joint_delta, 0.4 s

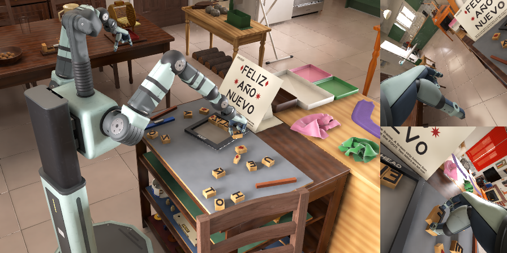R joints 138 3 -13 101 5 -2 18, 570 -338 91, -1 0 -100, 88 -48 -1, 24, tips 13 13 104, 13 63 105, 5 37 53, -8 36 47. L joints 170 -12 -43 107 -44 -31 0, 467 312 332, 0 0 -100, -100 0 0, 60, tips 13 11 103, 13 -88 104, 5 -37 62, -8 -34 55. Torso joints 653. Base. Camera -630 -1229 1108, 59 58 -55, 70 -71 0

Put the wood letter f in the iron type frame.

R421499532340386444343485t501514497i501487497m500500500r500500500 L501500500501500500500501t500500500i500499500m500500500r500500500 B500500500
